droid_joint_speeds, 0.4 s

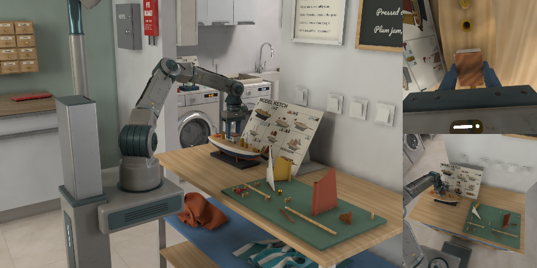R joints -48 56 -53 76 45 70 81, 636 205 120, -1 1 -100, -100 -2 1, 45. Torso joints 554. Camera -512 -1268 671, 53 80 -28, 83 -55 0

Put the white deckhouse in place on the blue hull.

[0.02, -0.01, 0.00, 0.00, 0.00, 0.00, -0.02, 0.68, 0.000]
